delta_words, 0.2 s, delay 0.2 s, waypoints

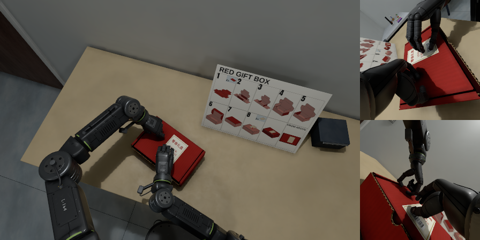R -69 930 260, 3 77 64, 3 -64 77, 17, tips 16 23 105, 18 53 105, 3 53 105, -10 54 102, -23 55 92. L -108 952 342, -8 100 3, -95 -8 31, 10, tips 14 -23 91, 14 -56 92, 5 -36 62, -9 -34 56, -18 -33 50. Base. Camera 1027, 0 92 39, 100 0 0

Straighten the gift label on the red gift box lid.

R down 3 away 2 tipaway 0 open 2t496499500i500499500m500499500r500499500l500499500 L down 8 away 1 tipaway 0 open 6t500500500i498490505m500500500r500500500l500500500 B500500499
